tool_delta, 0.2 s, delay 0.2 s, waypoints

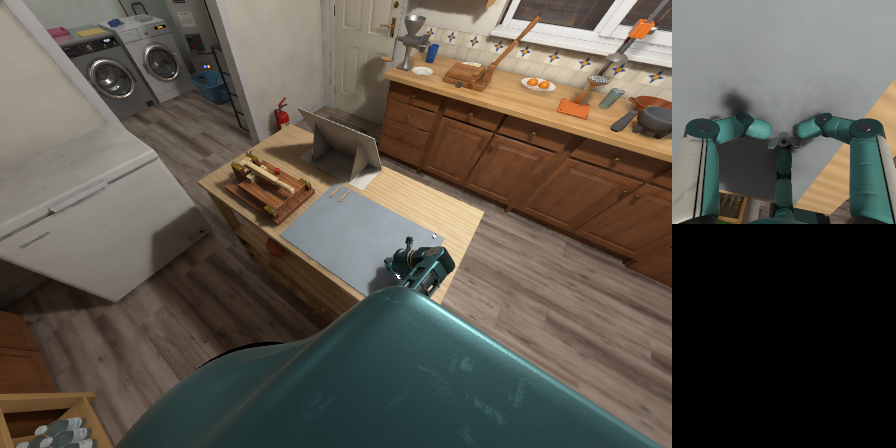R 232 785 327, 1 100 0, 70 -1 -71, 32, tips 0 -24 136, 21 12 137, -21 12 136. Base. Head -53 54. Camera 791, 0 81 59, 100 0 0

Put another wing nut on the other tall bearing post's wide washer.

R500500500500500502493t500504500i496497500m504498500 B499500500 E505499
